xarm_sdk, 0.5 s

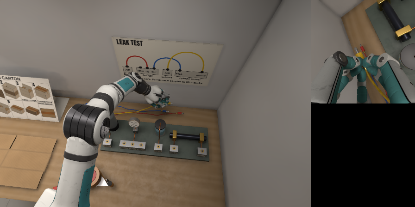R 758 -50 212, 24 -60 -76, -28 71 -65, 10, tips 0 -12 144, 9 -4 143, 10 9 144, -10 9 145, -9 -4 143. Base. Camera 235 -199 1069, 49 19 -85, 37 -93 0
arm.set_servo_cartesian([758.0, -49.9, 211.7, -139.5, 0.1, -158.1])
arm.set_gripper_position(54)
arm.move_thumb(0.0, -12.3, 143.7)
arm.move_index(9.4, -3.6, 142.9)
arm.move_middle(9.8, 9.1, 144.4)
arm.move_ring(-9.9, 8.9, 144.8)
arm.move_little(-9.4, -3.7, 142.7)
base.move(0.0, 0.0, 0.0)

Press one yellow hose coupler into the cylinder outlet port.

arm.set_servo_cartesian([750.9, -40.9, 283.7, -136.6, 0.4, -153.3])
arm.set_gripper_position(0)
arm.move_thumb(0.0, -9.7, 142.3)
arm.move_index(5.2, -2.0, 140.5)
arm.move_middle(3.3, 4.0, 139.8)
arm.move_ring(-2.8, 3.3, 140.3)
arm.move_little(-5.9, -2.1, 140.2)
